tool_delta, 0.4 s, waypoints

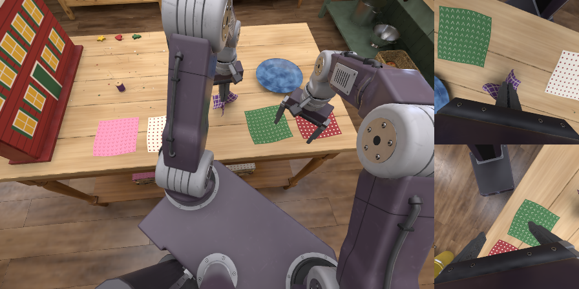R 253 578 341, 0 100 0, -78 0 62, 110. L 25 607 498, 0 100 1, -98 0 -19, 2. Camera 698, 0 90 44, 100 0 0

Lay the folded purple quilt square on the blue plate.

R495506503500500513500 L500500500500500500498
